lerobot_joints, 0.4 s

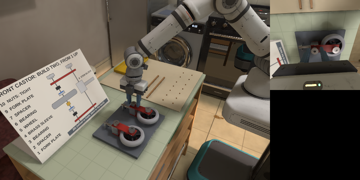R joints -44 44 86 0 50 126, 499 430 884, 0 0 -100, -99 -15 0, 35. Torso joints 480. Camera 87 975 1453, 48 -65 -59, -81 -59 -1
{"j1.pos": -44.4, "j2.pos": 43.8, "j3.pos": 85.6, "j4.pos": 0.0, "j5.pos": 50.4, "j6.pos": 126.0, "grip.pos": 32, "t1.pos": 480.0}

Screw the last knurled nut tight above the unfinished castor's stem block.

{"j1.pos": -44.4, "j2.pos": 43.9, "j3.pos": 85.4, "j4.pos": 0.2, "j5.pos": 50.5, "j6.pos": 69.9, "grip.pos": 32, "t1.pos": 480.0}
